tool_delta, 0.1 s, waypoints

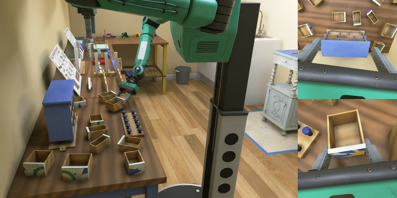R -160 583 1356, -50 65 -58, -76 0 65, 68. L -240 162 1106, 0 100 0, 7 0 -100, 110. Base. Camera 625, 0 39 92, 100 -1 0

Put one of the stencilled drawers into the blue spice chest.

R523494490501501500490 L500500500500500500500 B500500500
